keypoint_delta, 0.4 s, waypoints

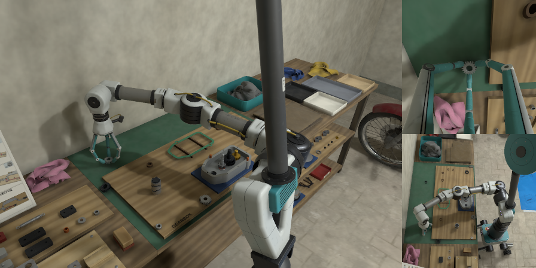R -367 838 1030, 0 100 1, 18 1 -98, 32, tips 0 -21 199, 20 12 199, -19 12 199. Base. Camera 872, 2 56 83, 100 -3 0

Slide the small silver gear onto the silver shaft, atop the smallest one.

R500498499502499486497499515t500521494i476485490m525482489 B500500500
